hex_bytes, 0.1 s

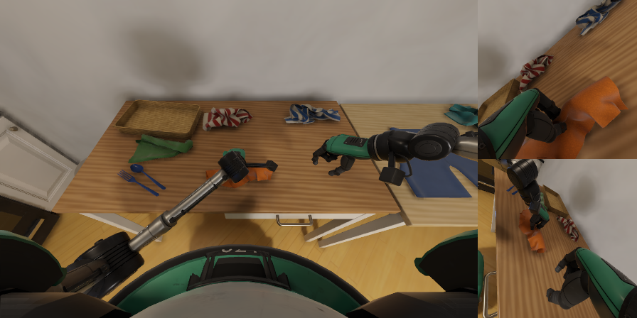R 255 403 257, -2 100 3, -71 -3 71, 22, tips 15 21 124, 15 73 126, 6 43 74, -10 40 66, -21 39 59. L 2 524 324, 0 100 4, 0 4 -100, 3, tips 17 -34 125, 21 -53 126, 4 -51 126, -13 -47 121, -28 -49 110. Base. Head 0 52. Camera 1376, 0 82 58, 100 0 0

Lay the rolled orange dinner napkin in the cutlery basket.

800800800800800800C318008008008008008008008008008008008008008008007F48007C3800800800FFF8007E67F38018177FF7FD8117F9800800800800800800800800800800800
